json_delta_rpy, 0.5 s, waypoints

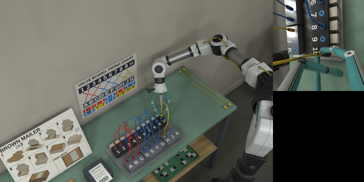R 526 -193 85, -21 42 -88, 31 -83 -47, 38, tips 0 54 154, 11 4 200, -10 2 200. Base. Camera 271 938 1565, 23 -63 -74, -95 -32 -2

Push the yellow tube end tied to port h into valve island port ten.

{"arm": {"position": {"x": -0.7, "y": 0.9, "z": -9.4}, "rotation": {"roll": 0.4, "pitch": -0.8, "yaw": 0.0}, "grip": 0.13, "thumb": {"thumb_x": 0.0, "thumb_y": 0.8, "thumb_z": -0.2}, "index": {"index_x": -8.8, "index_y": -1.8, "index_z": -2.6}, "middle": {"middle_x": 7.9, "middle_y": -0.8, "middle_z": -2.1}}, "base": {"forward": 0.0, "left": -0.4, "turn_left": 0.0}}
